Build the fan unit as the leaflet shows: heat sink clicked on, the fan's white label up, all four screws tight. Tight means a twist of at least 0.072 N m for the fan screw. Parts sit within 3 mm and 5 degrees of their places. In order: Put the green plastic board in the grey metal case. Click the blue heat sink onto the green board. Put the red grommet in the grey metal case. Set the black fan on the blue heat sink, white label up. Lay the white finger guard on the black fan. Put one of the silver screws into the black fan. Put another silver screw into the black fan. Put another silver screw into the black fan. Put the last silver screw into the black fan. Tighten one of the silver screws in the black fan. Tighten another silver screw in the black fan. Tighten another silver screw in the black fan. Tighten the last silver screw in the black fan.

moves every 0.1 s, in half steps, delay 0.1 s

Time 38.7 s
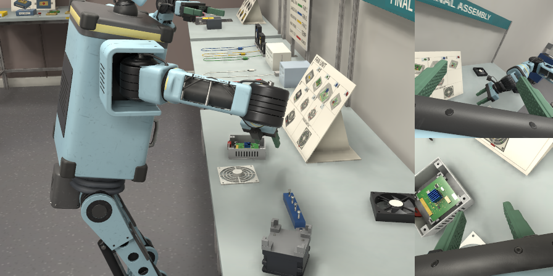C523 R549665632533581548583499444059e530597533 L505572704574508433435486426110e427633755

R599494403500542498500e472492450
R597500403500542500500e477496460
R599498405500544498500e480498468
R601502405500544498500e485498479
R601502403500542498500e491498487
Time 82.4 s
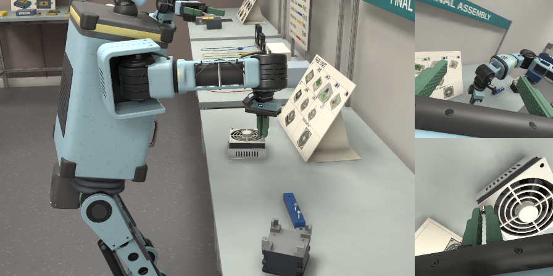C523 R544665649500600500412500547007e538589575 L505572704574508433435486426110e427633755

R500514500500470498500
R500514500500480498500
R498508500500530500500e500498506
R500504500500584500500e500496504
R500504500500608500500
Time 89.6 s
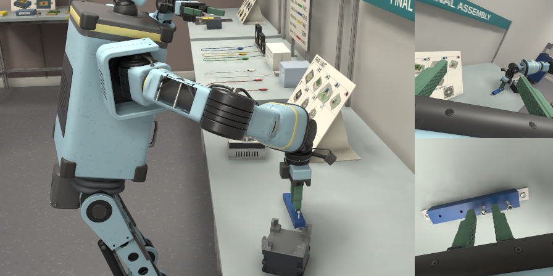C523 R556676553500600500505500400025e507590502 L505572704574508433435486426110e427633755

hold
hold
hold
hold
R500480500
R500462500
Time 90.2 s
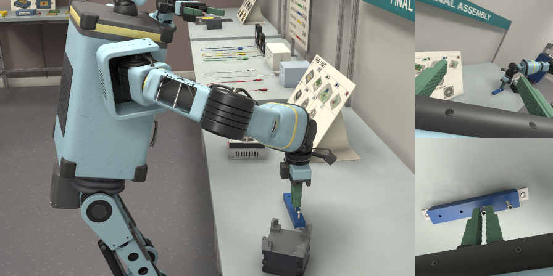C523 R556676553500600500505500400008e507590502 L505572704574508433435486426110e427633755

R500456500
R500464500
R500478500
hold
hold
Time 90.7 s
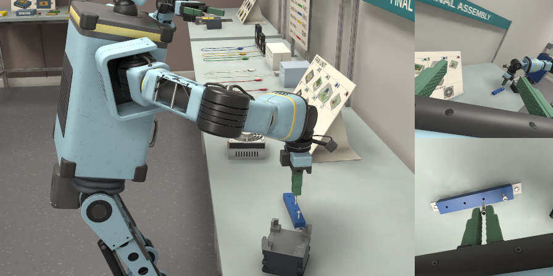C523 R556667553500600500505500400008e505588500 L505572704574508433435486426110e427633755

hold
R498488524500478500500
R496476552500454500500e528484522
R494468584500426500500
R492470604500406502500
R492476614500396502500
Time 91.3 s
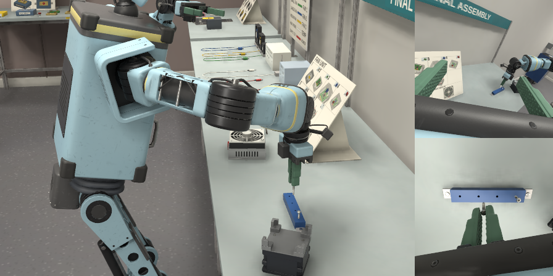C523 R555663563501600500536500407008e510585504 L505572704574508433435486426110e427633755

R490484616502396500500e563482575
R489486618502394500500
R491484618502394500500
R491486618502392502500
R492484616502392500500e545488598
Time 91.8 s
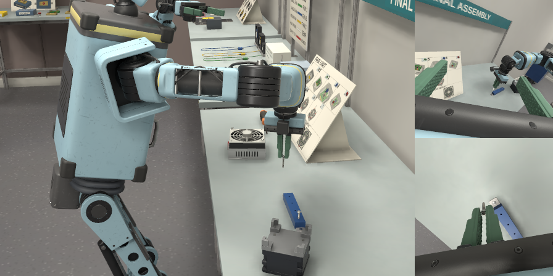C523 R552657595500600500598500479008e527582525 L505572704574508433435486426110e427633755

R490486616502394500500e537488601
R492486616502394500500e531494604
R491486618502394500500
R492490616500392500500
R492492616502392498500
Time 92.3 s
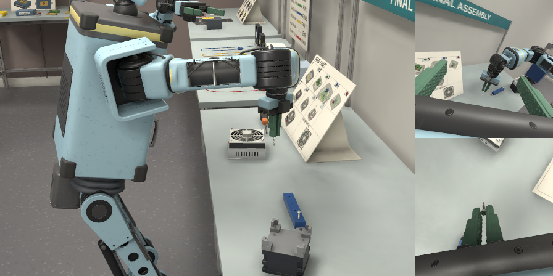C523 R550654627499600500571501571008e537580553 L505572704574508433435486426110e427633755

R489498618502392498500
R491500618502392498500
R492500616500394500500e486510613
R492502616500396500500e476512615
R492508608502402498500e468520606
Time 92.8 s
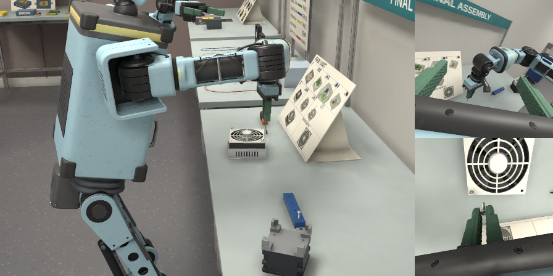C523 R547653658500600499478501597008e536583584 L505572704574508433435486426110e427633755

R495524574502430498500e475526574
R497538538502464498500e485526539
R501530510502486500500
R504506502
hold
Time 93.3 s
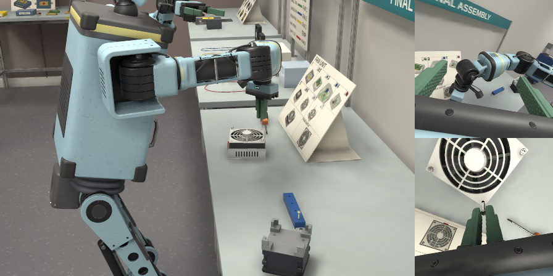C523 R546658675500600500431500572008e531589601 L505572704574508433435486426110e427633755

hold
R500508500
R500516498
R498516498
R500512500
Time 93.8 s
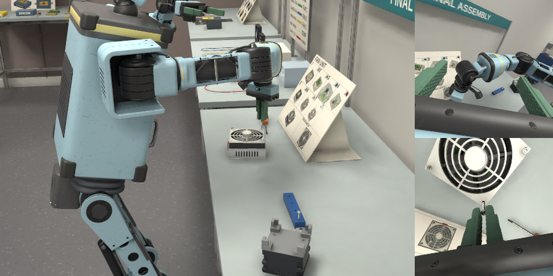C523 R546660675500600500431500572008e531590601 L505572704574508433435486426110e427633755

hold
R500502500
hold
hold
R500506500500488500500
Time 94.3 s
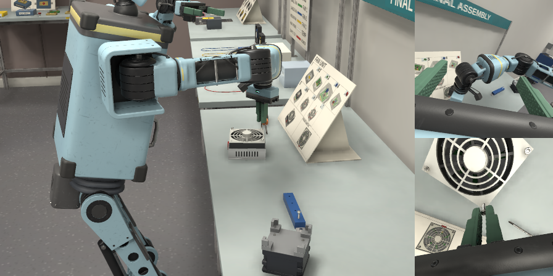C523 R546662675500600500431500572008e530591601 L505572704574508433435486426110e427633755

R500514500500476500500
R500518500500470500500
R500518500500470500500
R500518500500470500500
R500516500500470500500
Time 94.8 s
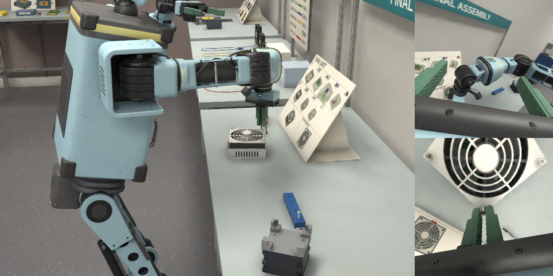C523 R546666675500600500416500554008e530593601 L505572704574508433435486426110e427633755

R500514502500472500500
R500514502500482500500
R500510500500530500500
R500504500500582498500
R500504500500608500500
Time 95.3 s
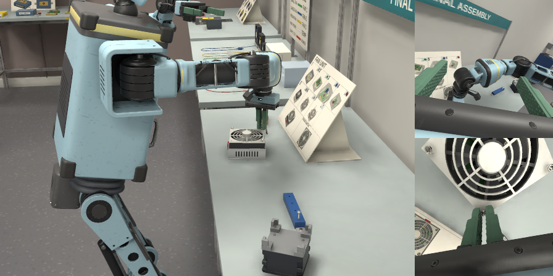C523 R546668675500600500417500556008e530595602 L505572704574508433435486426110e427633755

R500504500500614500500
R500504500500614500500
R500504500500614500500
R500504500500614500500
R500504500500614500500e500494504
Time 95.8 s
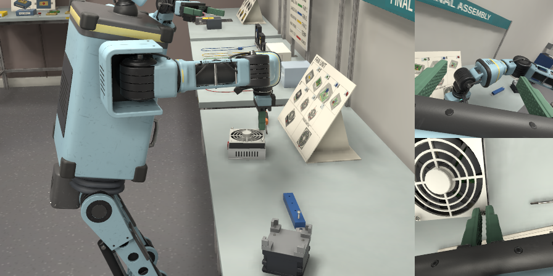C523 R546668675501600500506500600008e530595602 L505572704574508433435486426110e427633755

R500504500500614500500
R500504500500614500500
R500504500500614500500
R500504500500614500500
R500504500500614500500
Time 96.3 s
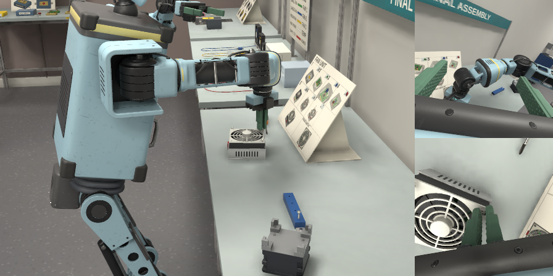C523 R546668675501600500589499545008e530594602 L505572704574508433435486426110e427633755

R500504500500614500500
R500504500500614500500
R500504500500614500500
R500504500500614500500e498492504
R500504500500614500500
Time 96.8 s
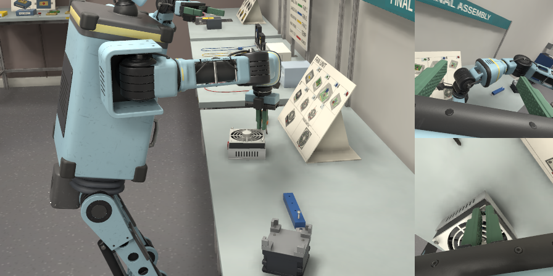C523 R546668675501600500583500445008e530594602 L505572704574508433435486426110e427633755

R500504500500614500500
R500502500500612500500
R500502500500612500500
R500502500500614500500
R500502500500614500500
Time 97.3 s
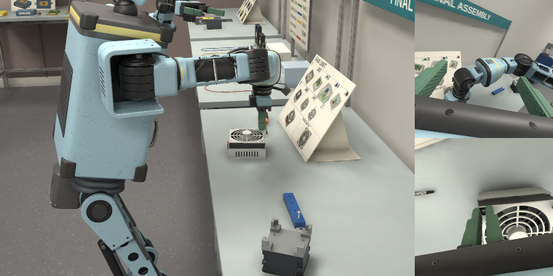C523 R546668675501600500494500400008e529592603 L505572704574508433435486426110e427633755

R500502500500614500500
R500502500500612500500
R500502500500612500500e500490504
R500502500500612500500
R500502500500606500500
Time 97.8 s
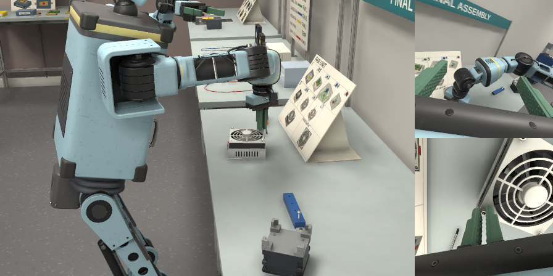C523 R546669675501600500410501456008e529590604 L505572704574508433435486426110e427633755

R500502500500566500500
R500502500500524500500
hold
hold
R500502500500498500510
